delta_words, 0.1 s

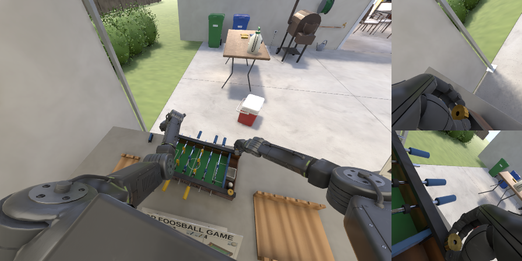R 242 648 411, 0 100 -2, -10 2 99, 17, tips 10 26 104, 21 56 105, 5 55 105, -8 34 51, -17 34 47. L -182 645 565, 0 100 -1, 84 0 -54, 17, tips 13 -24 104, 20 -53 105, 5 -55 105, -8 -33 51, -17 -33 46. Base. Camera 747, 0 75 66, 100 0 0

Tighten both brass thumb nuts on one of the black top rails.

R up 2 tipaway 1 cw 33 close 15t505512496i498491497m500492497r500500499l500499499 L up 1 near 1 cw 5 close 15t500486496i499507498m501507497r500500498l500500499 B500500500
